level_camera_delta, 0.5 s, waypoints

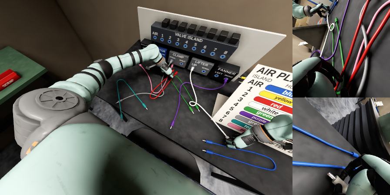R 366 524 55, -5 96 26, -86 9 -50, 2, tips 15 29 90, 16 48 92, 5 38 53. L 128 523 458, 26 94 23, -74 4 67, 6, tips 14 -26 90, 15 -53 91, 5 -36 62. Base. Head 30 56. Camera 536, -4 87 49, 100 5 0

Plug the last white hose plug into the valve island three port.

R500500500500500500498t503517489i503485491m500500500 L500505500500500500496t501497500i500504500m499500500
